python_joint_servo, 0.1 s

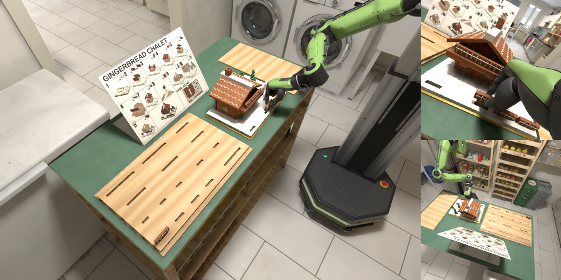R joints -13 48 115 -100 108, 367 -487 65, 17 -16 -97, -4 -99 15, 0, tips 16 35 124, 17 53 126, 7 45 63, -10 43 56. Torso joints 772. Base. Camera 1168 -217 836, -51 -36 -78, -57 82 -1
arm.servo_j([-0.232, 0.843, 2.009, -1.739, 1.877])
arm.gripper.move(0.000)
arm.move_thumb(0.016, 0.035, 0.124)
arm.move_index(0.017, 0.053, 0.126)
arm.move_middle(0.007, 0.045, 0.063)
arm.move_ring(-0.010, 0.043, 0.056)
torso.move(0.772)
base.move(0.000, 0.000, 0.000)

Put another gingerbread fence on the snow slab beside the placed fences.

arm.servo_j([-0.232, 0.848, 2.017, -1.749, 1.878])
arm.move_thumb(0.018, 0.045, 0.121)
arm.move_index(0.019, 0.043, 0.122)
arm.move_middle(0.007, 0.045, 0.062)
torso.move(0.764)
